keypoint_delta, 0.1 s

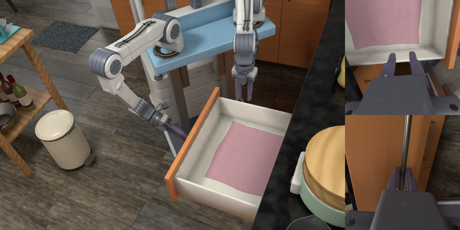R -122 1135 886, 76 53 -38, -48 85 24, 10. L 118 956 922, 0 100 0, -89 0 45, 26. Camera 1889, -12 74 67, 99 16 0

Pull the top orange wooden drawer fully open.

R498499501505491495489517504 L495511502503501503503500503
